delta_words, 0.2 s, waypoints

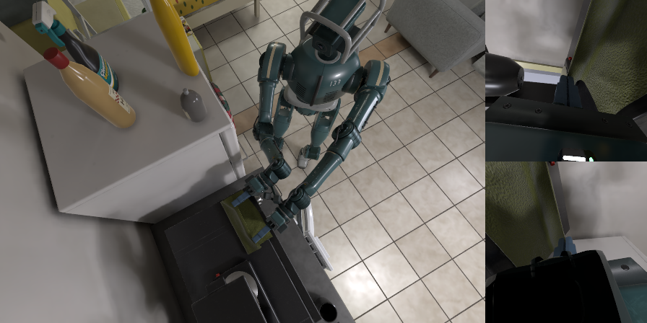R -87 862 117, -80 24 -55, -19 -97 -14, 2. L -14 865 -8, -74 16 -65, 13 99 11, 1. Camera 1215, -7 95 31, 100 7 0

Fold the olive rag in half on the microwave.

R right 20 down 16 away 12 tipaway 2 tipright 2 close 2 L right 14 down 17 away 6 tipaway 2 tipright 2 close 1
